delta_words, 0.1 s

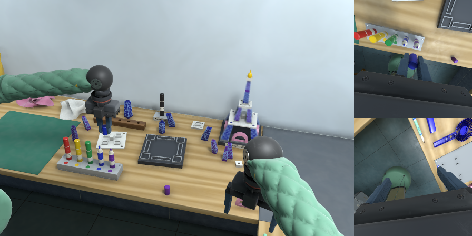R 209 718 623, 0 100 0, 88 0 -48, 110. L -241 759 1055, 0 100 0, 97 0 -22, 20. Base. Camera 1767, 2 55 83, 100 -3 0

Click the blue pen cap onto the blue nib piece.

R away 1 tipaway 0 L left 26 down 37 away 9 tipaway 0 close 20 B500500500
